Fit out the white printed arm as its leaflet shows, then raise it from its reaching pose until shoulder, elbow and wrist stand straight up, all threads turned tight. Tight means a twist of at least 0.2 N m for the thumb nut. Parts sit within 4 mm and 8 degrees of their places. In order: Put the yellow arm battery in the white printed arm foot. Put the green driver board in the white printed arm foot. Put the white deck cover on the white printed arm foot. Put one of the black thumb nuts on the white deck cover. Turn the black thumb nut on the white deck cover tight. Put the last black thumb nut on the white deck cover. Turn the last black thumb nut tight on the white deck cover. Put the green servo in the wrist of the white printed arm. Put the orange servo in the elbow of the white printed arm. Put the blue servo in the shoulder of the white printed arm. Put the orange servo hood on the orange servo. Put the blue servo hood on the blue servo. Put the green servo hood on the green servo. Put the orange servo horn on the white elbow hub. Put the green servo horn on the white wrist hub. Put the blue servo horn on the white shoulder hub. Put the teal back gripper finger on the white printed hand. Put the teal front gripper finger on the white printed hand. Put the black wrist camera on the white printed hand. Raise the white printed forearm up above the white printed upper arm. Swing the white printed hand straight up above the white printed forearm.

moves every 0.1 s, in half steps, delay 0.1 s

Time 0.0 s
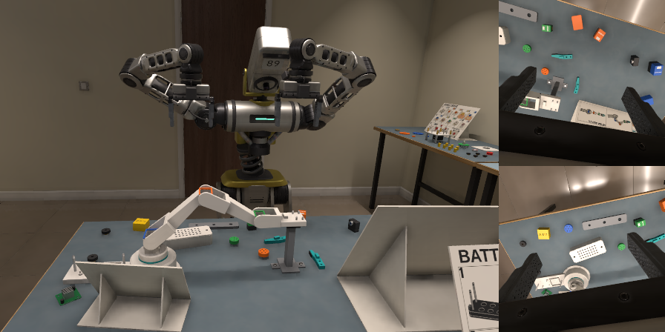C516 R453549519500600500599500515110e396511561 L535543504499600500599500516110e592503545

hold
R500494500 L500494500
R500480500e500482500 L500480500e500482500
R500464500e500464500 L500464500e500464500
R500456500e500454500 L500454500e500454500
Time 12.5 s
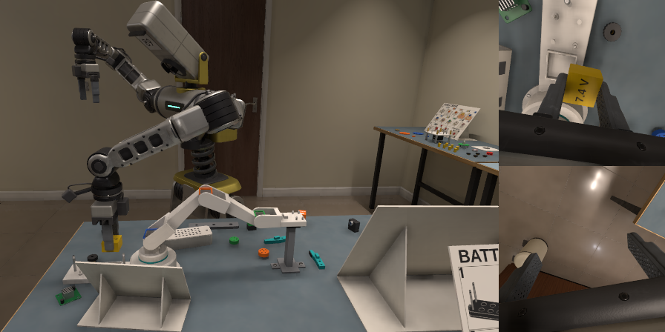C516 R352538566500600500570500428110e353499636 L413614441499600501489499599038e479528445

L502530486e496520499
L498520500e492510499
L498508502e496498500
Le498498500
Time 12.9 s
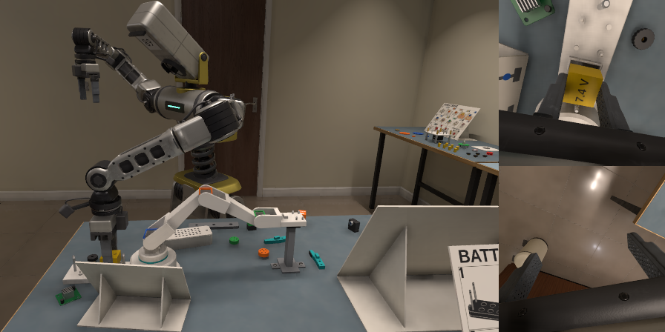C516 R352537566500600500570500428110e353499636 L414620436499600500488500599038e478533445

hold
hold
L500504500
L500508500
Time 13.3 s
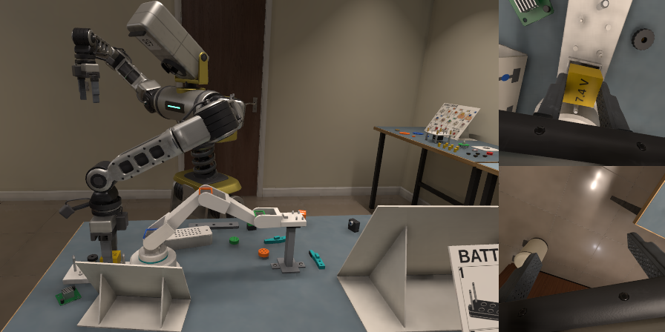C516 R352537566500600500570500428110e353499636 L414620436499600499488500599038e478532445

L500510500
L500510500
L500510500
L500510500
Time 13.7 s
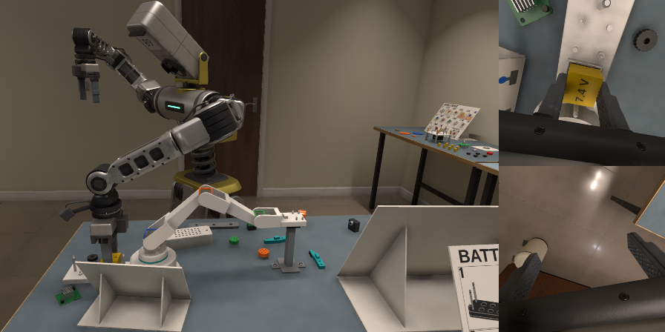C516 R352537566500600500570500428110e353499636 L414622436499600500488500599038e477533445

L500508500
L500508500
L500510500
L500512500
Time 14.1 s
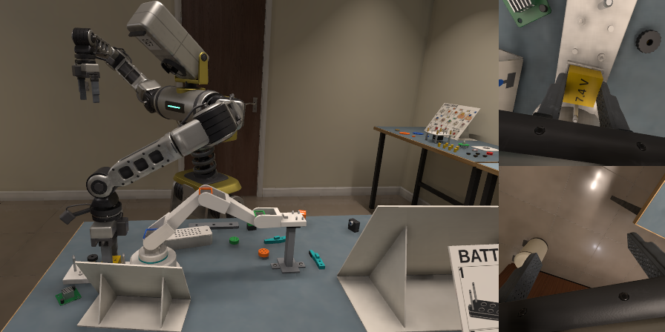C516 R352537566500600500570500428110e353499636 L414624436499600499488500599038e477534445

L500500500
hold
hold
hold
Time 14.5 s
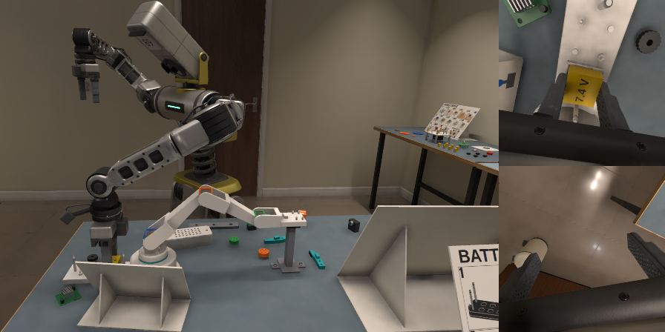C516 R352538566500600500570500428110e353499636 L414624436499600500488500599038e477534445

hold
hold
L500500500500500500517
hold
hold
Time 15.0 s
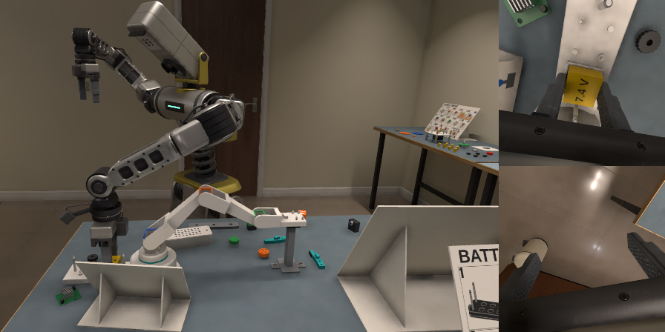C516 R352537566500600500570500428110e353499636 L414624436499600499488500599054e477534445

hold
L500490500500502500500
L496464499500506500500
L486444488502522502490
L467446466502554502500
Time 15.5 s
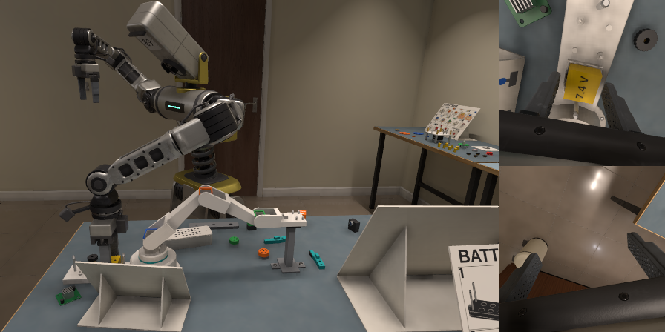C516 R352537566500600500570500428110e353499636 L414620436499600499489500599055e478533445

L455462445502578500500
L451482430502588500500
L454502425500588502500
L459522433498580500500
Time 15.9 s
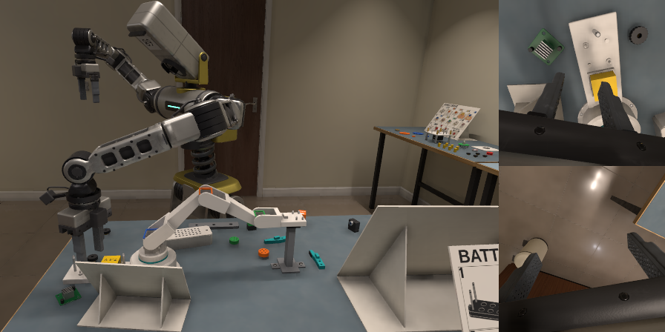C516 R352537566500600500570500428110e353499636 L405612425499600502539499592045e470533446

L469534449496560500500
L485540474496532500500
L495536491
L500520498498502500500
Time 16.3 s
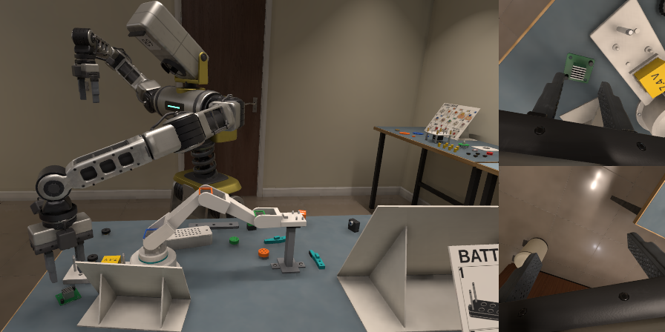C516 R352538566500600500570500428110e353499636 L399618415499600501574500567045e458541449

hold
hold
L500518498
L498534496
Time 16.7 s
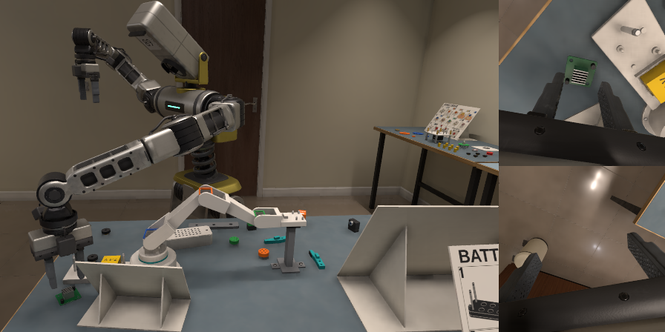C516 R352537566500600500570500428110e353499636 L399620414499600501575500566045e457543449

L498538498
L498530498498500498500
L498518500
L500508500
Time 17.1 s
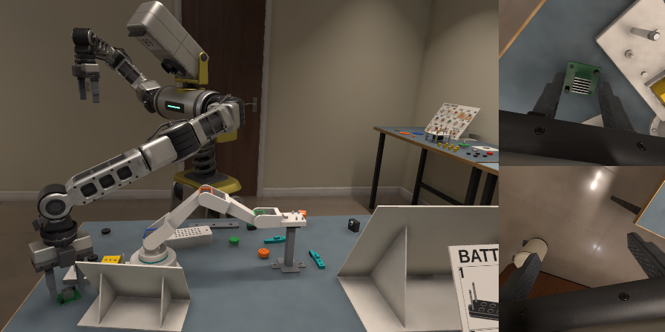C516 R352537566500600500570500428110e353499636 L398627414500600500575500566045e455547451

hold
hold
L500500500500500500460
L500500500500500500460
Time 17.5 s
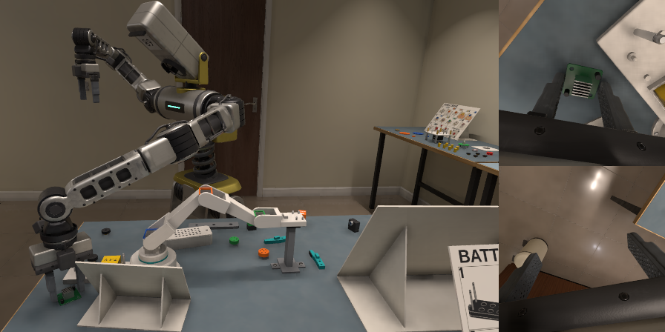C516 R352537566500600500570500428110e353499636 L398628414500600500575500566045e454548451

L500500500500500500464
hold
hold
hold
L500468502500494500500
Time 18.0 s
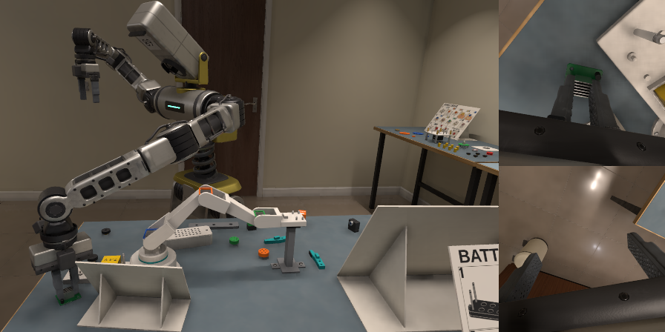C516 R352537566500600500570500428110e353499636 L398628414500600500575500566019e454548451

L503440510498486500500
L512434529496460500500e544436480
L520448550494432499500
L520468564498414498500
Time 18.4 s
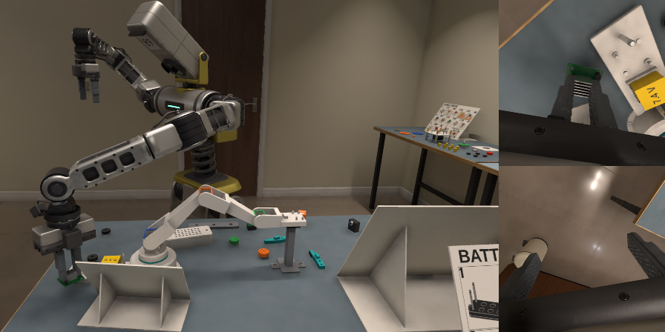C516 R352537566500600500570500428110e353499636 L400617418500600497559502581019e460540448

L513486571504408500500
L502500562506416501500
L494510549505430505500
L494522531503456506500
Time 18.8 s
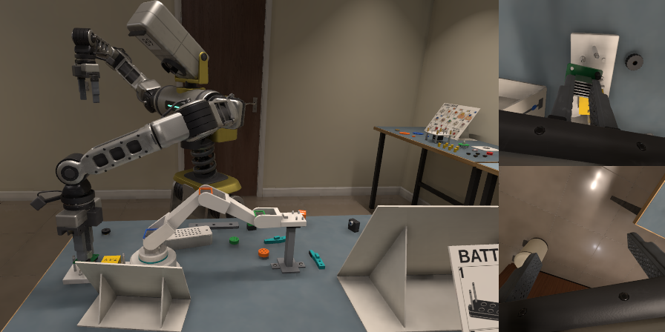C516 R352537566500600500570500428110e353499636 L402615432501600499501501600019e466533447

L496532513
L498526502500496500500
hold
L500500500
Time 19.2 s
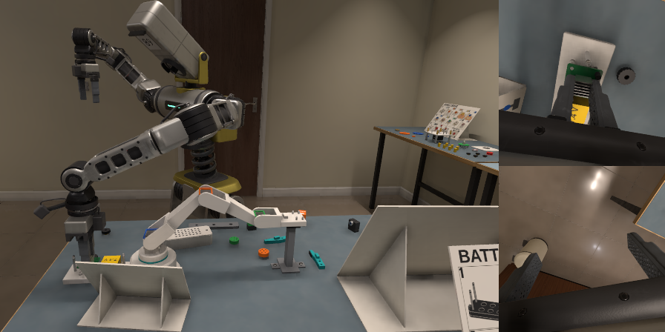C516 R352537566500600500570500428110e353499636 L401620434499600500487500599019e466535447

hold
hold
L500504498
L500508498502502498500
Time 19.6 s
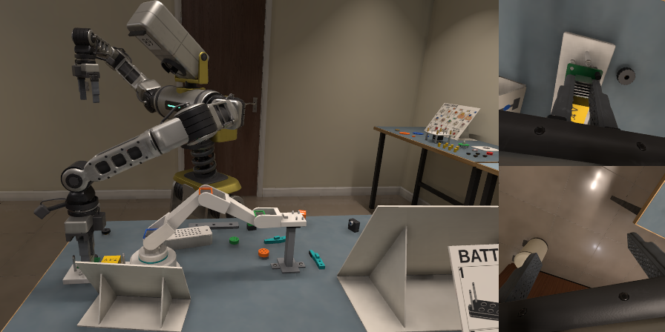C516 R352537566500600500570500428110e353499636 L401620435499600499487500599019e466535447

L498510498
L498510500
L500510500
L500510500
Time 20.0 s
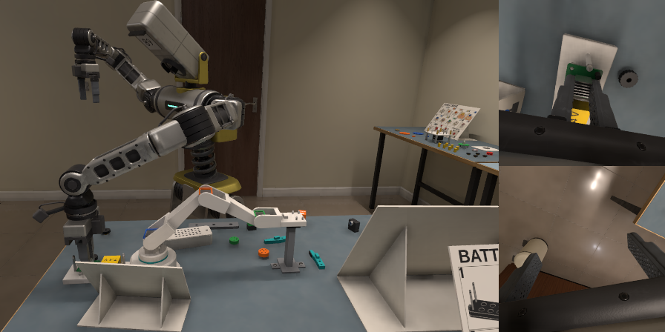C516 R352537566500600500570500428110e353499636 L401622434500600500488500599019e465536447

L500514500
L498516500
L498510500
L500500500
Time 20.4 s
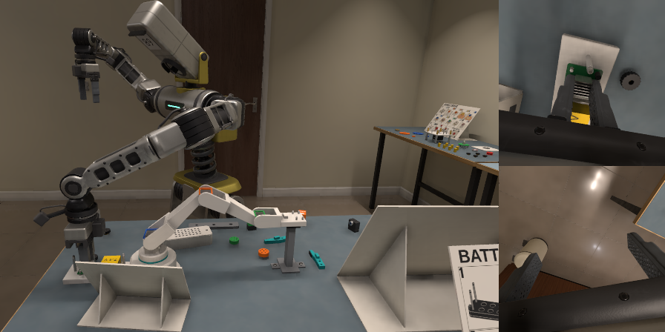C516 R352537566500600500570500428110e353499636 L401624434500600500488500599019e464537447

hold
hold
hold
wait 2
L498500500500500500517
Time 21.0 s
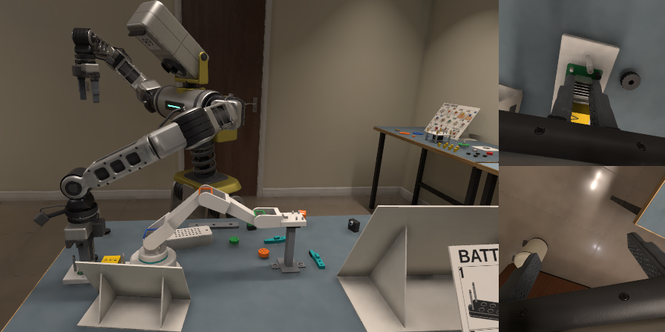C516 R352537566500600500570500428110e353499636 L401624434500600500488500599019e464537447

hold
hold
hold
L502494502
L505470511
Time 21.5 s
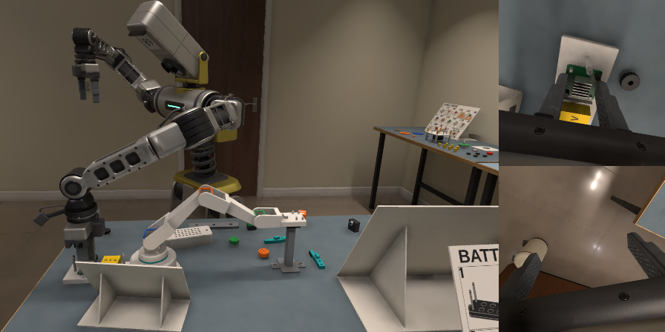C516 R352537566500600500570500428110e353499636 L401624434500600500488500599036e464537447

L516448530502498498540
L534444562503496494540
L554452590505492489540
L567460602506490487540
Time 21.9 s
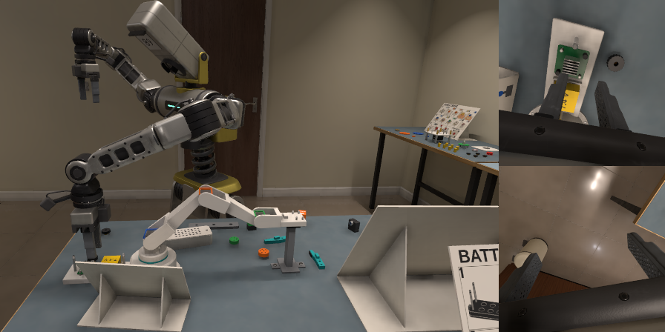C516 R352537566500600500570500428110e353499636 L405615442502600501486499599036e469531446

L575466603508490487540e544468500
L585472598506492485540
L596478591506492485535
L610492575504490483500
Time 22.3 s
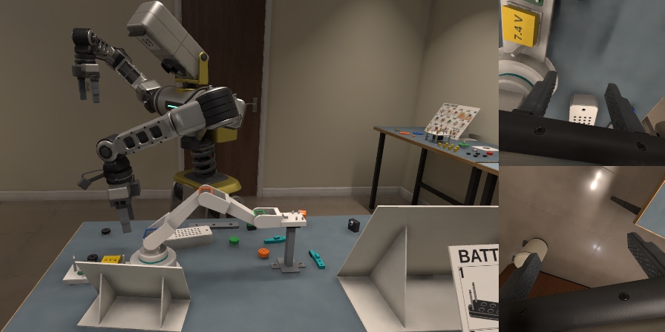C516 R352538566500600500570500428110e353499636 L421607463511599505480497598076e480525446

L616508556504488483500
L609524535500486484500e575538505
L593534517498488486500e569554507
L559540507499492492500
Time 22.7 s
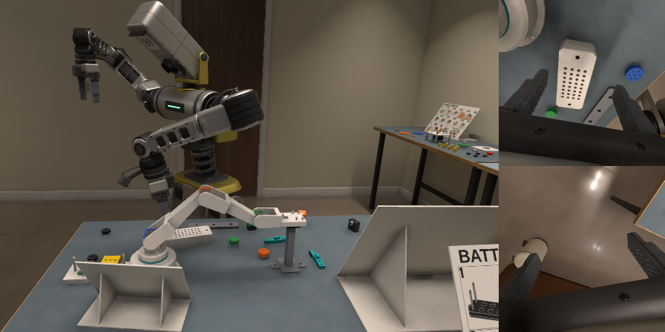C516 R352537566500600500570500428110e353499636 L444608475521597508471499596083e495528446

L529536504
L508522503500500498500
hold
L500500500
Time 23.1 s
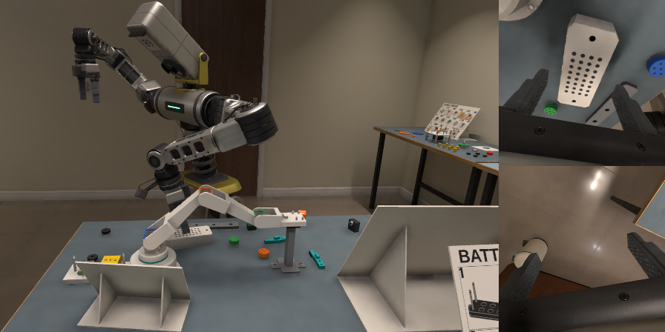C516 R352537566500600500570500428110e354499636 L453615476524597508468500595083e501534447

hold
L502506500
L508528501
Re498500500 L512548502e506532501
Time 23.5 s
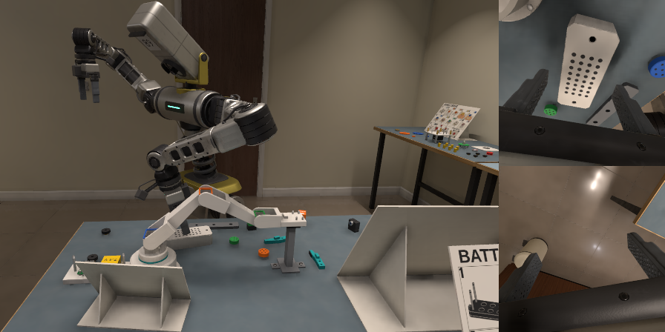C516 R352537566500600500570500428110e354499636 L453616476524597508468501595083e501534447

L513550504
L510540503
L506524501500500502500
hold
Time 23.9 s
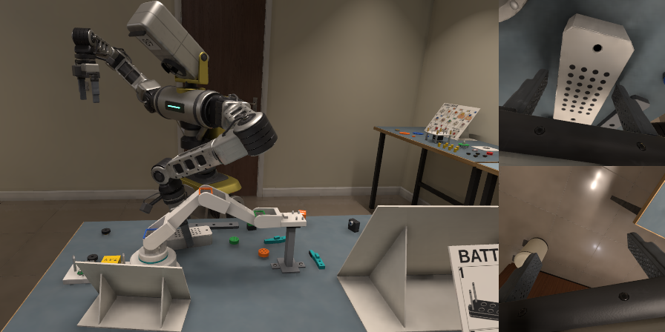C516 R352537566500600500570500428110e353499636 L455626477525597508468500595083e501539447

hold
L498500500500500500460
L498500500500500500460
L500500500500500500460
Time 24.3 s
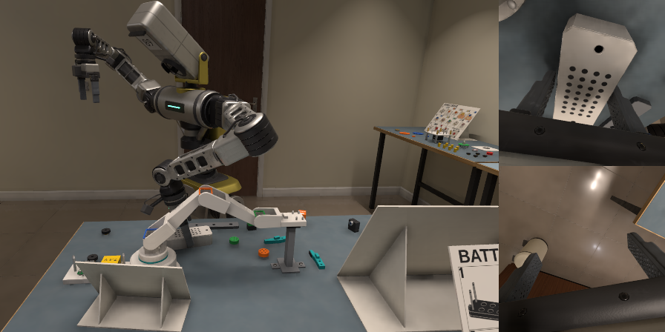C516 R352537566500600500570500428110e353499636 L455626477524597508468500595058e501540447

L500500500500500500490
L500500500500500500490
L500500500500500500490
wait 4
L492470497
L479440493
L454422484504496500500
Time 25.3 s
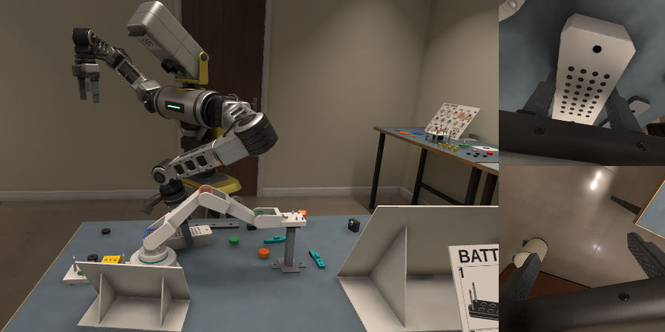C516 R352537566500600500570500428110e353499636 L455624476524597508468500595058e502539447

L428416473506496497500
L413418465507498495500
L408424461507500495500e422462492
L405430453507508491500
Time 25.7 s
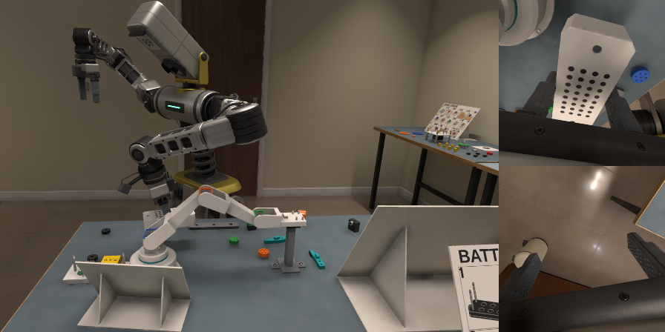C516 R352537566500600500570500428110e353499636 L441607471525596512466497594058e493533446

L406438443505516489500
L410458429501522492500
L418482409498526496500
L435514397493522505500
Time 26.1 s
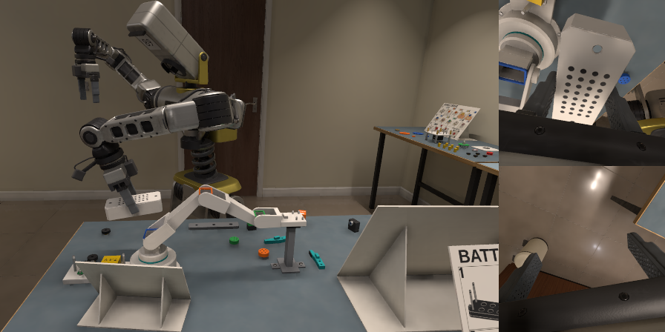C516 R352537566500600500570500428110e353499636 L421594459533594513475496597058e473527446

L453540395490514513500
L471556413490508513500
L485562441491504511500
L494558470495502507500e496520500
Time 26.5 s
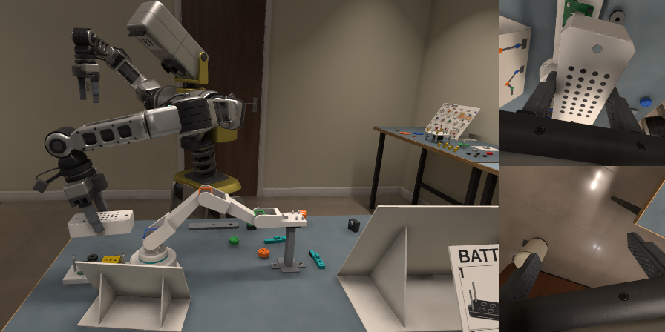C516 R352537566500600500570500428110e353499636 L409600439528596505487499599058e463531448

L499544490
L500524498
hold
hold
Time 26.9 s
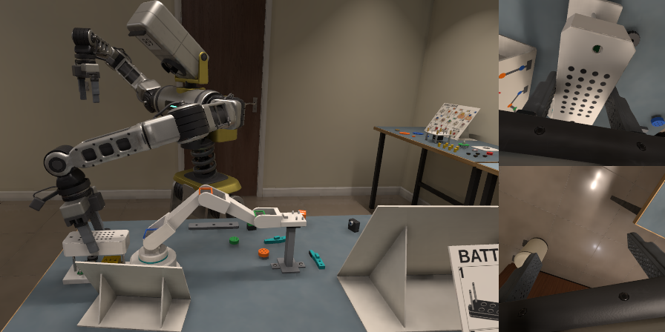C516 R352537566500600500570500428110e353499636 L408609436526597503488500599058e461535448

hold
hold
L500504498
L502510498
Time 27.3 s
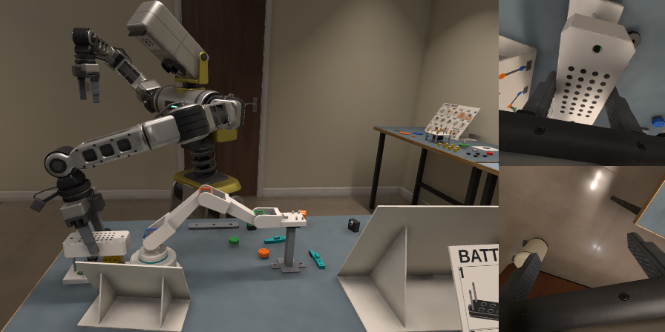C516 R352537566500600500570500428110e353499636 L408609436526597503488501599058e461535448

L502512498
L500510500
L500510500
L500512500
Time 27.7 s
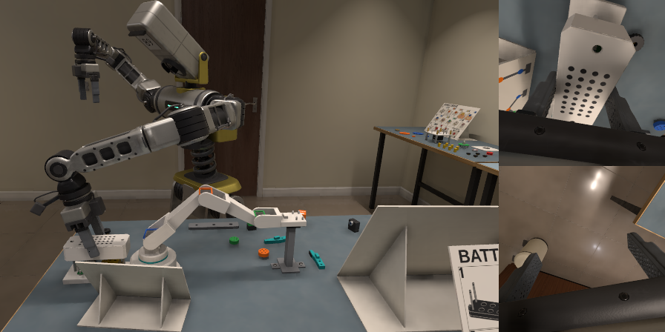C516 R352537566500600500570500428110e353499636 L408612435526597503488501599058e461536448

L500512500
L500512500
L500510500
L500510500
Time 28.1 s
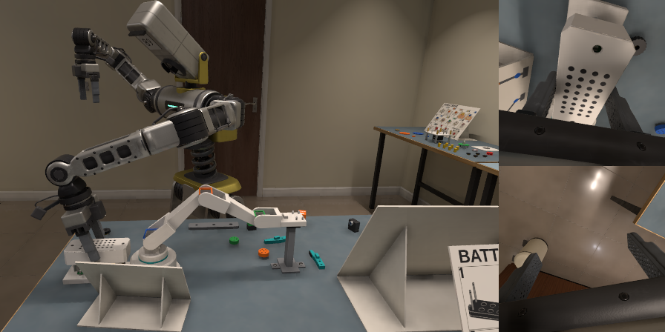C516 R352537566500600500570500428110e353499636 L408614435526597503488500599058e461538448

L500510500
L500510500
L500510500
L500510500
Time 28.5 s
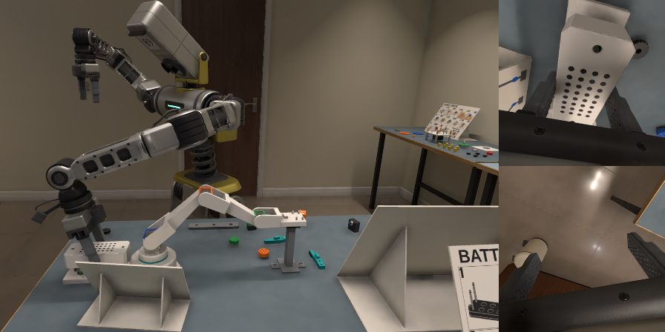C516 R352537566500600500570500428110e353499636 L408617435526597503488501599058e460539448

L500512500
L500512500
L500510500
L500510500
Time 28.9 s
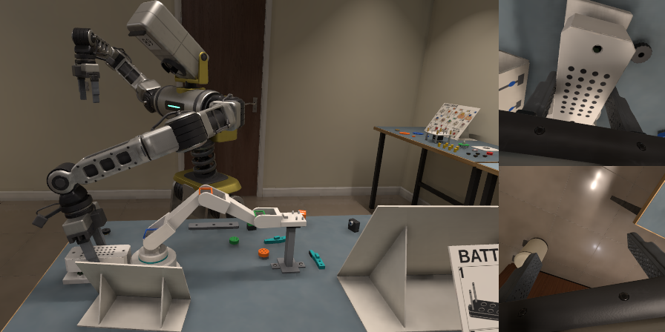C516 R352537566500600500570500428110e353499636 L408619435526597503488501599058e460540448

L500512500
L500512500
L500510500
L500510500
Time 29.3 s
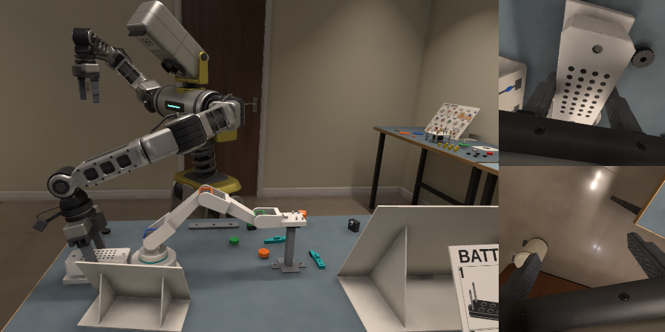C516 R352537566500600500570500428110e353499636 L408622435525597503488501599058e459541449

L500510500
L500512500
L500512500
L500516500
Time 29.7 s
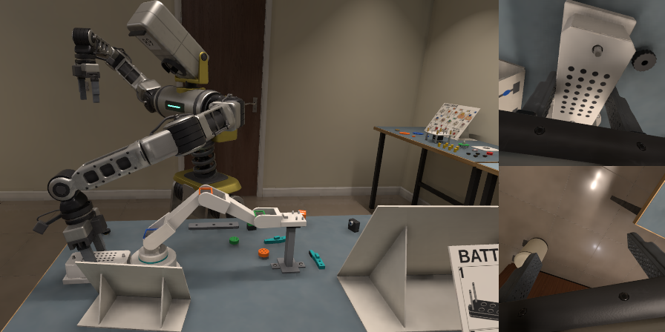C516 R352537566500600500570500428110e353499636 L408623435525597503488500599058e459542449

L500500500
hold
hold
hold
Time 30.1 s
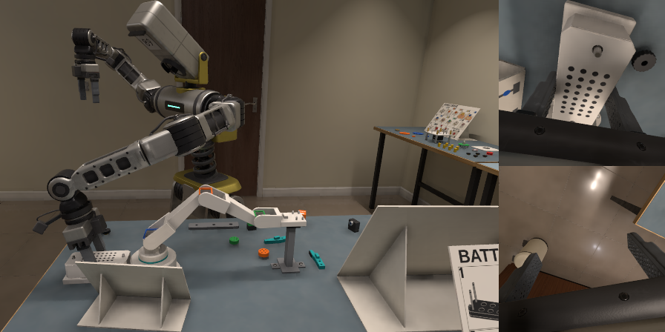C516 R352538566500600500570500428110e353499636 L408623435525597503488500599058e459542449

hold
hold
L500500500500500498516
hold
hold
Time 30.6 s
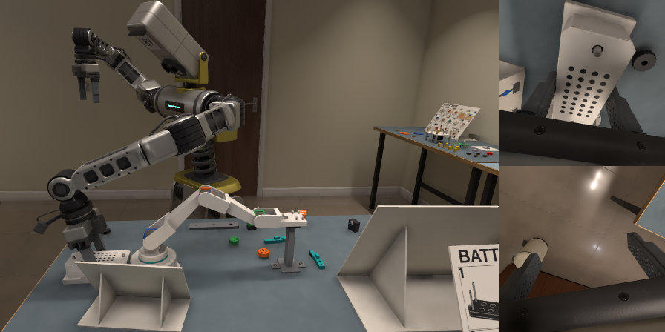C516 R352537566500600500570500428110e353499636 L408623435526597503488501599072e459542449

hold
L498490500
L490466499
L481446510502508502500
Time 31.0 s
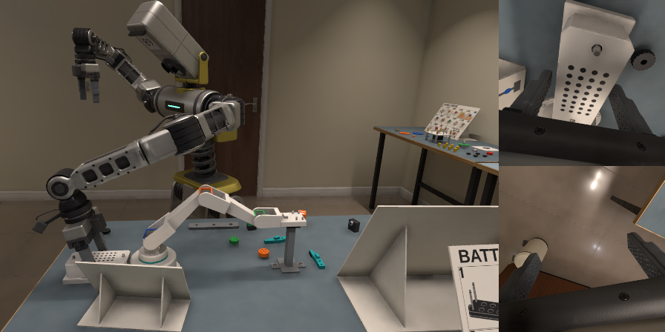C516 R352537566500600500570500428110e353499636 L408621435526596503488501599074e458542449

L473442540509530507500
L469452570513550508476
L468472595513562510500
L467490609514566512500
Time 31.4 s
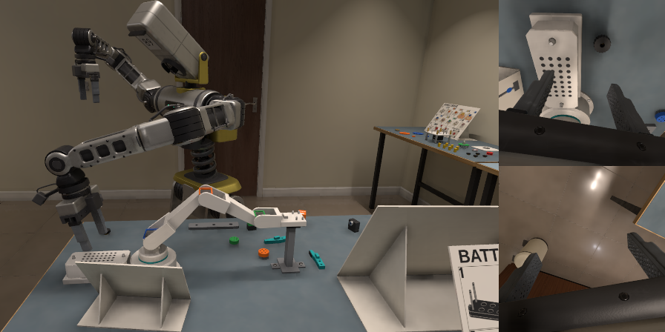C516 R352537566500600500570500428110e353499636 L402610446522597503514494599054e459537449

L468504613512564515500
L468512613510558517500
L468522613506554519500
L469528607502548520500e471510512
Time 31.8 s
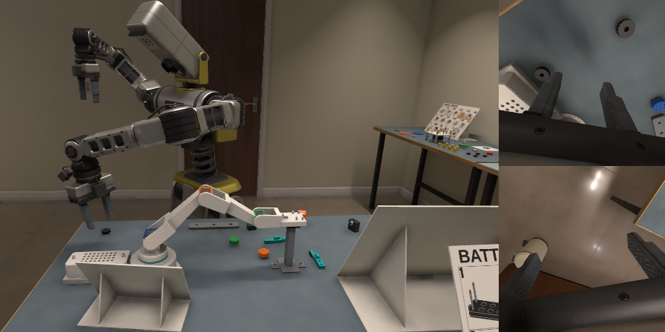C516 R352537566500600500570500428110e353499636 L396611470512599502558491581050e456537450

L475530590500540518500e468508514
L482532565498528514500e477516511
L492536533499514508500e485520508
L497532510
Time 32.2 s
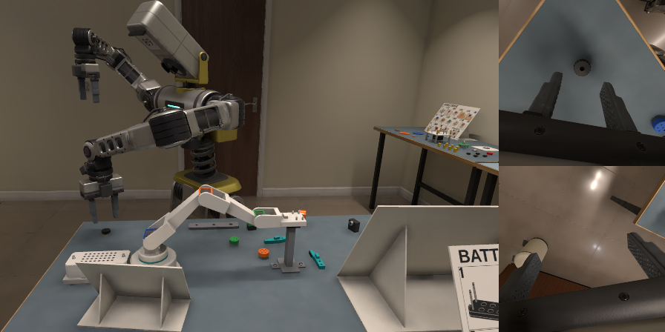C516 R352537566500600500570500428110e353499636 L391618488500600500578500563050e450539453

L500518500
hold
hold
L498516496
